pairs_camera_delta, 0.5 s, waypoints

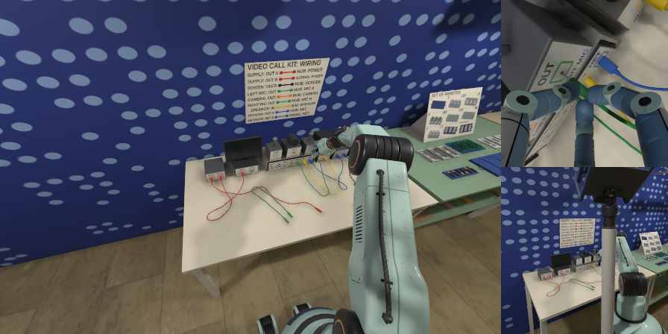R 368 -81 951, -16 20 97, 22 96 -17, 6, tips 0 -13 147, 8 7 144, -8 5 144. Base. Head -14 44. Camera 731, 0 -72 -69

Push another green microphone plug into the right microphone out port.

position x=-1 y=-1 z=-7 rotation rx=+1.0 ry=+5.7 rz=+4.9 grip=-6 thumb thumb_x=+0 thumb_y=+0 thumb_z=+0 index index_x=-9 index_y=-5 index_z=-5 middle middle_x=+9 middle_y=-4 middle_z=-5 | base forward=+0 left=+0 turn_left=+0.0
